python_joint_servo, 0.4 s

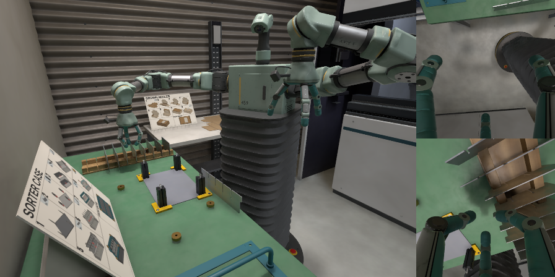R joints 96 67 -102 94 -119 101 -16, 471 -448 123, -1 0 -100, -98 -18 1, 37, tips 0 -26 146, 23 13 146, -23 13 146. L joints 112 58 -80 123 -115 136 -70, 362 270 321, 0 0 -100, 0 -100 0, 142, tips 0 82 147, 71 -41 147, -71 -41 147. Torso joints 405. Base. Camera 1041 464 472, -75 -58 -32, -61 79 -3
right.servo_j([1.679, 1.176, -1.779, 1.636, -2.076, 1.764, -0.278])
right.gripper.move(0.037)
right.move_thumb(0.000, -0.026, 0.146)
right.move_index(0.023, 0.013, 0.146)
right.move_middle(-0.023, 0.013, 0.146)
left.servo_j([1.951, 1.004, -1.394, 2.146, -2.001, 2.367, -1.228])
left.gripper.move(0.142)
left.move_thumb(0.000, 0.082, 0.147)
left.move_index(0.071, -0.041, 0.147)
left.move_middle(-0.071, -0.041, 0.147)
torso.move(0.405)
base.move(0.000, 0.000, 0.000)

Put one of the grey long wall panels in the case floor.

right.servo_j([1.647, 1.118, -1.758, 1.255, -2.052, 1.764, -0.241])
right.move_index(0.023, 0.014, 0.146)
right.move_middle(-0.022, 0.013, 0.146)
